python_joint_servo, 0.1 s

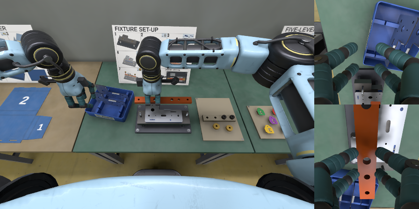R joints 93 14 -97 96 91 -84 -99, 421 17 147, 2 -1 -100, -100 -1 -2, 22, tips 18 -19 130, 19 19 131, -19 19 131, -19 -18 130. L joints 119 71 -120 125 -84 83 51, 392 272 178, 1 0 -100, 100 0 1, 25, tips 19 20 131, 19 -20 131, -19 -20 131, -19 21 131. Torso joints 710. Base. Head 0 58. Camera 123 1 587, 53 0 -85, 0 -100 0
right.servo_j([1.626, 0.246, -1.693, 1.676, 1.593, -1.467, -1.726])
right.gripper.move(0.022)
right.move_thumb(0.018, -0.019, 0.130)
right.move_index(0.019, 0.019, 0.131)
right.move_middle(-0.019, 0.019, 0.131)
right.move_ring(-0.019, -0.018, 0.130)
left.servo_j([2.080, 1.241, -2.092, 2.176, -1.466, 1.446, 0.884])
left.gripper.move(0.025)
left.move_thumb(0.019, 0.020, 0.131)
left.move_index(0.019, -0.020, 0.131)
left.move_middle(-0.019, -0.020, 0.131)
left.move_ring(-0.019, 0.021, 0.131)
torso.move(0.710)
base.move(0.000, 0.000, 0.000)
head.move(0.001, 1.015)

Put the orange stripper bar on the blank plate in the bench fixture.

right.servo_j([1.622, 0.266, -1.702, 1.805, 1.582, -1.472, -1.609])
right.gripper.move(0.007)
right.move_thumb(0.019, -0.002, 0.124)
right.move_index(0.019, -0.009, 0.118)
right.move_middle(-0.019, -0.007, 0.118)
right.move_ring(-0.019, 0.007, 0.118)
left.servo_j([2.081, 1.241, -2.092, 2.175, -1.466, 1.446, 0.884])
left.move_index(0.019, -0.021, 0.131)
